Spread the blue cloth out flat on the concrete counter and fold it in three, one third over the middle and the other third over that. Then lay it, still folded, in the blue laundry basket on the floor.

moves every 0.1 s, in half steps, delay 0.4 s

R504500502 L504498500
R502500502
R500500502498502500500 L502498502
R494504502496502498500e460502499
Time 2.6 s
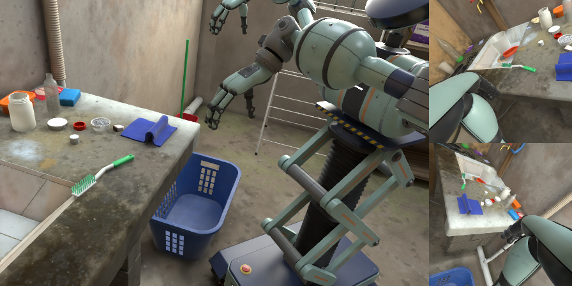C531 R524563545501600500412501453096t515488623i521606624m504606625r487607622e601547611 L521584426500600500589500546096t515512623i521394624m504394625r487393622e596538373

R488508501494504496500e450508500
R482514499493506493500e440516501
R476518496491508493500e436522501
R471522492489510491500e426528498
R465526489487512489500e418534495
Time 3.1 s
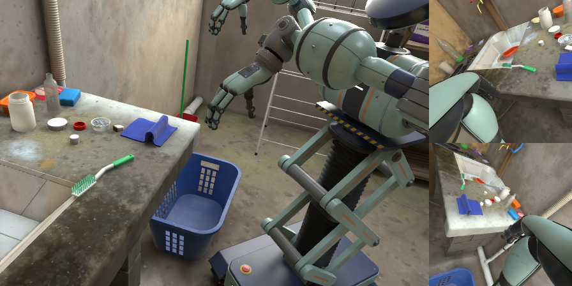C531 R524564545502600499411501454096t515488623i521606624m504606625r487607622e600547611 L521584426500600500589500546096t515512623i521394624m504394625r487393622e596538373

R461530483487512487500e410534491
R456532476487514485500e399538484
R452536468489514483500e392542477
R451540460491514483500e386544469
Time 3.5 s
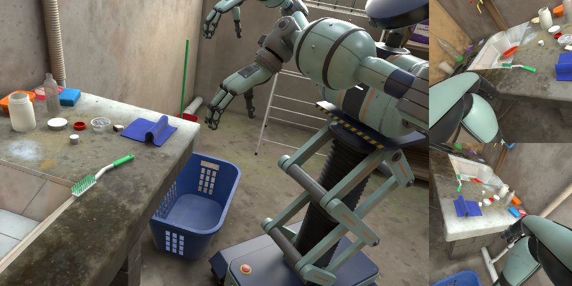C531 R520567543506600493410502457096t515488623i521606624m504606625r487607622e593552612 L521584426500600500589500546096t515512623i521394624m504394625r487393622e596538373

R450544450493516483500e385542460
R449542442495516484500e386536451
R451542434497516484500e384532440
R452542426501516484500e385528432 Le494510502
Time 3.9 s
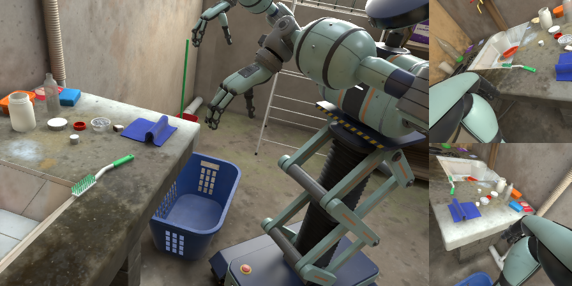C531 R509574537516597482406510467096t515488623i521606624m504606625r487607622e578559610 L521584426500600500589500546096t515512623i521394624m504394625r487393622e596538373

R456540420505518486500e390522423
R457534412507518491500e393514413
R463534409511518493500e399504407 Le494508502
R467528411512518495500e410496402
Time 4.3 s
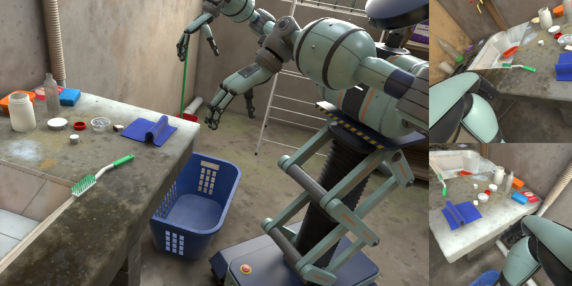C531 R500581527525594476405519476096t515488623i521606624m504606625r487607622e559566603 L521584426500600500589500546096t515512623i521394624m504394625r487393622e596538373

R471522413514518499500e418490399
R475518416516518503500e430486402
R479514418517516507500e436480396
R482508422517516511500e446478399
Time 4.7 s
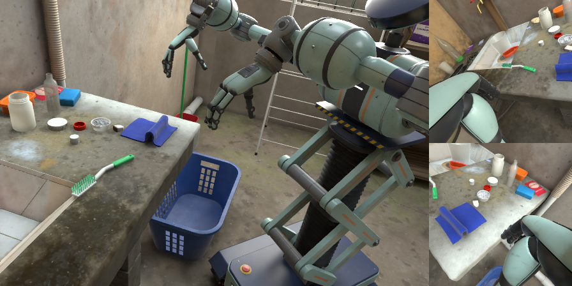C531 R490590508531592477405530490096t515488623i521606624m504606625r487607622e541568589 L521584426500600500589500546096t515512623i521394624m504394625r487393622e596538373

R486502429515516515500e456476404
R487500437515516515500e465476411
R489496443515516517500e471474411
R490492449513514517500e478474420
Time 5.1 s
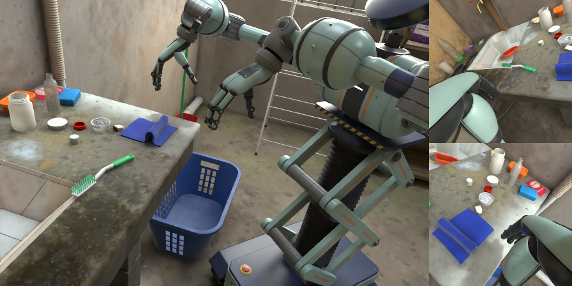C531 R483595490528595484405529506096t515488623i521606624m504606625r487607622e527565571 L521584426500600500589500546096t515512623i521394624m504394625r487393622e596538373

R492490455511512517500e484478428
R495490463509510517500e487482435
R496490472507508515500e491486443
R498490478505506510500e494490453
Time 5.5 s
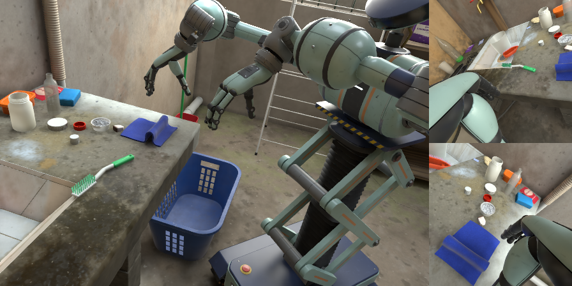C531 R480595478518598492404519519096t515488623i521606624m504606625r487607622e521559555 L521584426500600500589500546096t515512623i521394624m504394625r487393622e596538373

R499492484503504508500e495494461
R501496492
hold
hold
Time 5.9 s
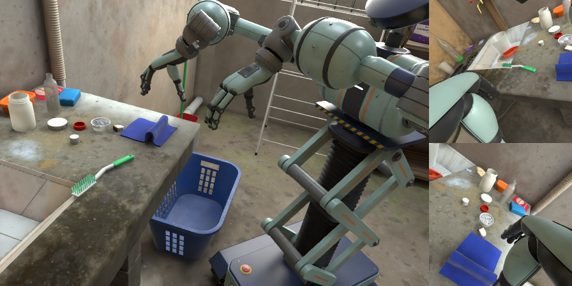C531 R477593469504600499404504529096t515488623i521606624m504606625r487607622e519553544 L521584426500600500589500546096t515512623i521394624m504394625r487393622e596537373

hold
hold
hold
R504496500
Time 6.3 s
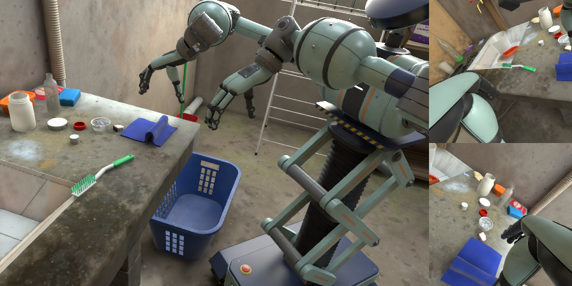C531 R476592467500600500405500530096t515488623i521606624m504606625r487607622e519552541 L521584426500600500589500546096t515512623i521394624m504394625r487393622e596537373

R506496502
hold
hold
hold
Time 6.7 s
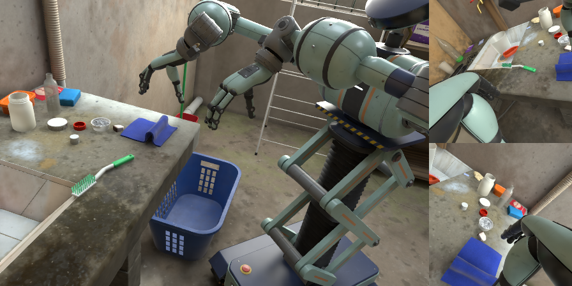C531 R476592467500600500405500530096t515488623i521606624m504606625r487607622e519552541 L521584426500600500589500546096t515512623i521394624m504394625r487393622e596537373

R502502500t500503501i500497501m500497500r500497500
R500510500500500502500t500506501i500494501m500493500r500493500
R500518500t500509501i500491501m500490500r500491500
R498524502t500511500i500490500m500489500r500490500
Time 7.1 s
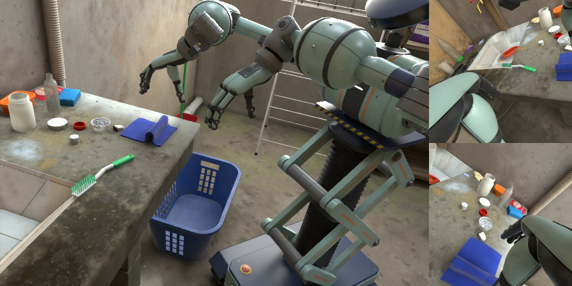C531 R476592467500600500405500530096t515488623i521606624m504606625r487607622e519552542 L521584426500600500589500546096t515512623i521394624m504394625r487393622e596537373

R498526502t500511500i500490500m500489500r500489500
R498526502t500511500i500490500m500489500r500489500
R500524502t500511500i500489500m500489500r500489500
R500526502500500502500t500511500i500489500m500489500r500489500
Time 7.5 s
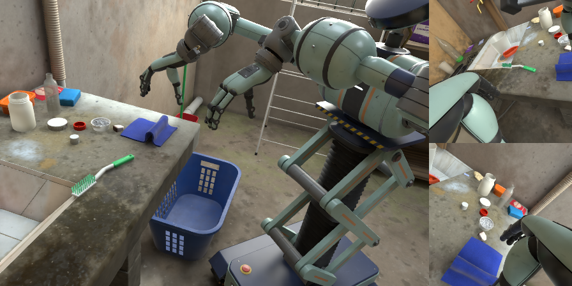C531 R476594467500600500405500530091t515494624i521599626m504600625r488600622e518553542 L521584426500600500589500546096t515512623i521394624m504394625r487393622e596537373

R498526502t500512500i500489500m500489500r500489500
R498526500t500502500i500499500m500499500r500494500
R498526500t501511499i500494499m500497499r500495500
R498526500t500499500i500498500m500498500r500499500
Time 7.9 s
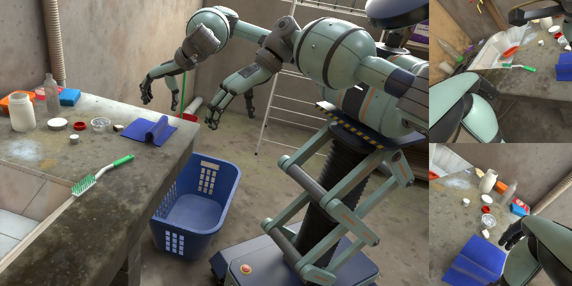C531 R475600467500600500405500530064t515507624i521586625m504586625r488587622e518556542 L521584426500600500589500546096t515512623i521394624m504394625r487393622e596537373

R498524502500500502500t500503500i500495500m500495500r500497500
R500524502t500501500i500499500m500500501e495514482
R500526502t501514498i500493499m500498499e495514482
R500524502t499500500i500499500m500499500e495514482
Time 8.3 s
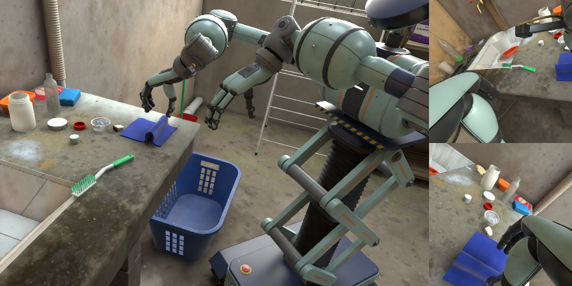C531 R474605467499600500405499530048t515515624i521579626m504579625r488577622e517559542 L521584426500600500589500546096t515512623i521394624m504394625r487393622e596537373

R500524502t500503500i500498500m500497500e495516482
R500524502t499494501i500503501m500499501
R502524500
R504524500
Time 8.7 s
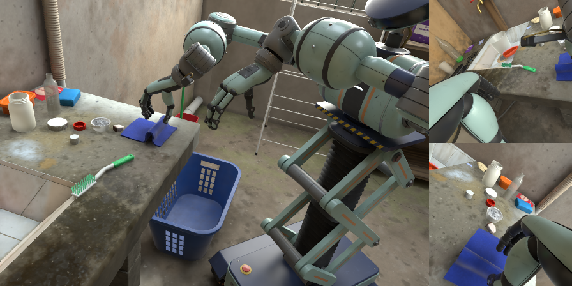C531 R473611467498600500405498530038t516521624i521573625m504576625r488574622e517561542 L521584426500600500589500546096t515512623i521394624m504394625r487393622e596537373

R504522500
R502518502
R502512502
hold
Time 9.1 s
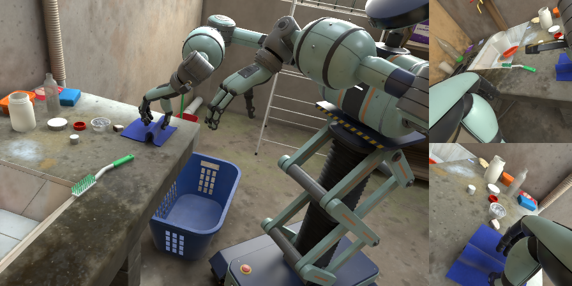C531 R472616467498600500405498530037t515521624i521573626m504574626r488574622e517563541 L521584426500600500589500546096t515512623i521394624m504394625r487393622e596537373

hold
hold
Rt500499500m500501499r500501500
R506500500t500495500i500504499m500505499r500504500
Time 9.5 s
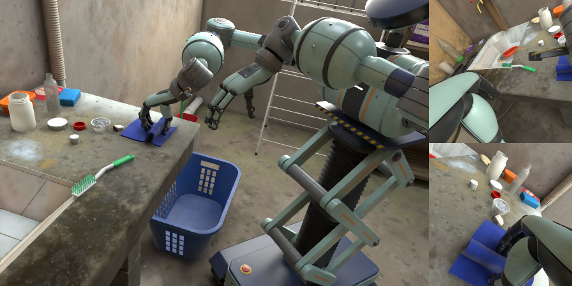C531 R472620467498600500405498530039t515520624i521574626m504574626r488574622e517565541 L521584426500600500589500546096t515512623i521394624m504394625r487393622e596537373

R510502501t500490500i500509499m500509499r500508500
R510502501t500485500i500514499m500511500r500510500
R510502501t500482499i500512500m500511500r500511500
R510502501t500480499i500510501m500512501r500511500
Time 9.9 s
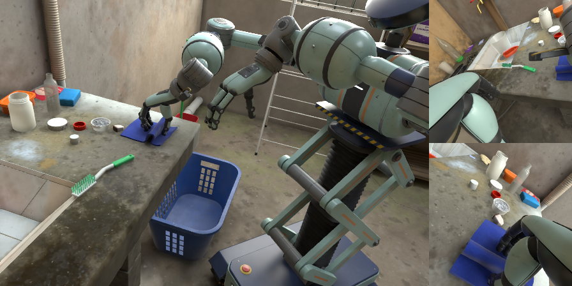C531 R472620467498600500405498530039t515520624i521574626m504574625r488574622e517565541 L521584426500600500589500546096t515512623i521394624m504394625r487393622e596537373

R512502501t501480498i500509501m500514501r500511500
R512502503t501481497i500510500m500516500r500511500
R510502505t501484496i500513499m500518499r500511500
R510504505t500492498m500516498r500509500
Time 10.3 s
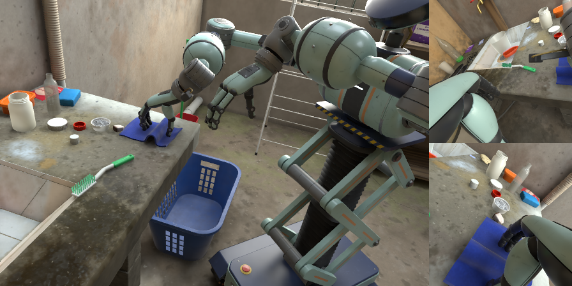C531 R474621466498600500405498530063t515507624i521586625m504585625r488585622e517565541 L521584426500600500589500546096t515512623i521394624m504394625r487393622e596537373

R510502505t499503501i500508498m500512498
R510500503t499508503i500504498
R510500503t500510504i500499500m499498501
R512502505t500515504i500493502m500489502r500496500
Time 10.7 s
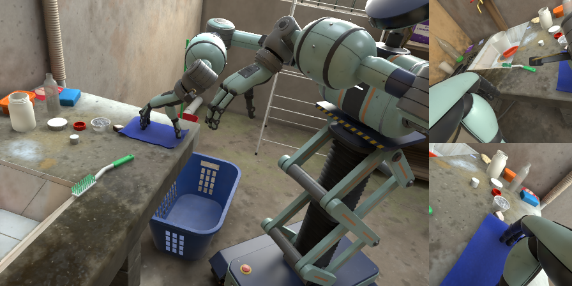C531 R475621467498600500405498530096t516484621i521600625m504602625r488599622e517565542 L521584426500600500589500546096t515512623i521394624m504394625r487393622e596537373

R512502505t500517504i500491502m500487502r500494500
R512504505t499518504i500492502m500489501
R510506505t500509502i500499500m500495500
R508506505t500502501i500503499r500498500
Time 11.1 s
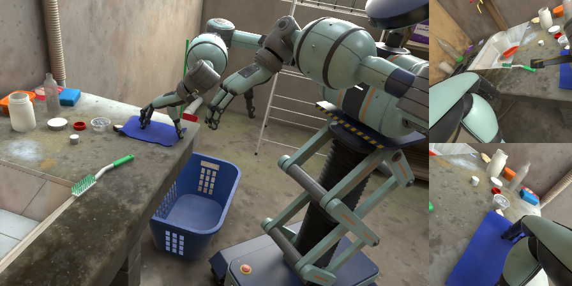C531 R477621467498600500405498530096t515487623i521605625m504613624r487604622e517565542 L521584426500600500589500546096t515512623i521394624m504394625r487393622e596537373

R508506505t500498500i500505499
Rt499497499i500506498m500501500
R506504504t499496499i500506498
Rt499496499
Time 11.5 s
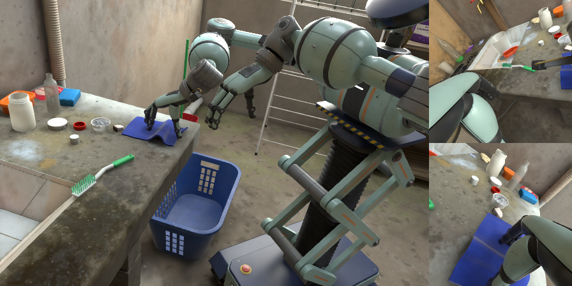C531 R479621467498600500405498530082t516500626i521593628m504600625r488598622e517565543 L521584426500600500589500546096t515512623i521394624m504394625r487393622e596537373

Rt499497499m500501500
Rt499497499i500505498
hold
Rr500499500
